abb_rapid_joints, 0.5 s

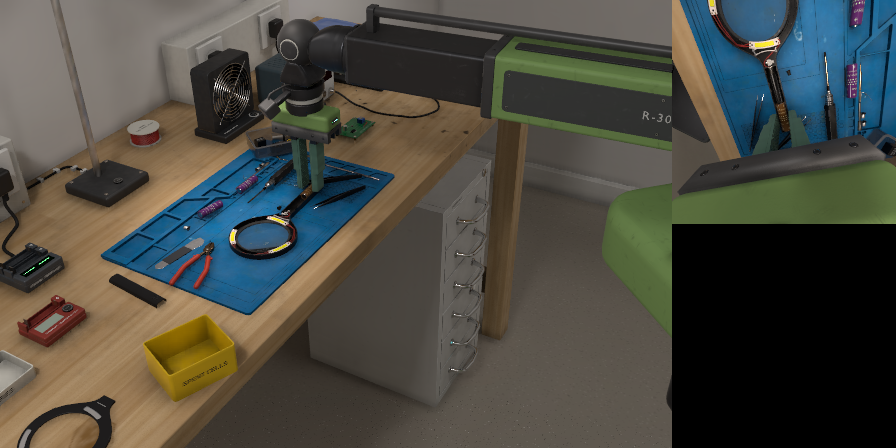R joints -48 200 0 -90 91, 532 533 29, 0 -1 -100, 68 74 0, 18. Torso joints 645. Camera -670 744 748, 81 -17 -55, -23 -97 -4
MoveAbsJ [-48.0,199.6,-0.2,-90.3,90.5], vmax, fine, tool0;
g_MoveTo 18.3;
Set_torso [644.7];

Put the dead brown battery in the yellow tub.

Set_torso [640.2];
